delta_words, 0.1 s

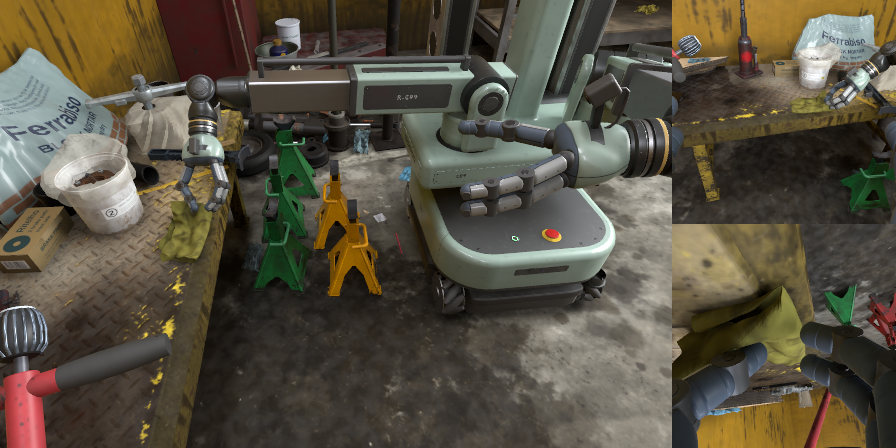R -306 538 654, -1 68 -73, 99 -9 -10, 20, tips 0 -19 145, 12 18 146, -12 18 146. L 147 265 388, -96 18 20, 20 0 98, 126, tips 0 75 145, 12 -74 147, -12 -74 147. Camera 1024, -3 68 73, 100 4 0

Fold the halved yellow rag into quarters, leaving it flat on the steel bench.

R down 1 tipaway 0 close 1t500500500i500500500m500500500 L right 0
